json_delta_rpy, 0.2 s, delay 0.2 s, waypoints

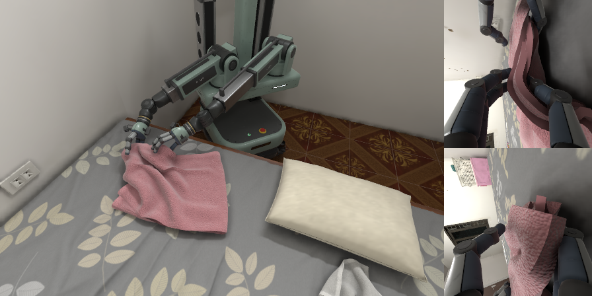R 333 -718 61, 77 -54 -35, -28 20 -94, 42, tips 0 -30 145, 12 29 147, -12 29 147. L 378 -608 83, 16 -94 -30, -5 30 -95, 13, tips 0 16 146, 12 -15 147, -12 -14 146. Camera 1068 -612 775, -63 28 -73, 39 92 1

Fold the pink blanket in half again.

{"right": {"position": {"x": -2.7, "y": 1.3, "z": -9.0}, "grip": 0.17, "thumb": {"thumb_x": 0.0, "thumb_y": 10.7, "thumb_z": 0.0}, "index": {"index_x": 0.0, "index_y": -10.2, "index_z": 0.0}, "middle": {"middle_x": 0.0, "middle_y": -11.1, "middle_z": 0.1}}, "left": {"position": {"x": -0.1, "y": -0.3, "z": 0.0}, "grip": 0.08, "thumb": {"thumb_x": 0.0, "thumb_y": -1.5, "thumb_z": -0.4}, "index": {"index_x": 0.0, "index_y": 1.2, "index_z": -0.5}, "middle": {"middle_x": 0.0, "middle_y": 0.6, "middle_z": -0.3}}}
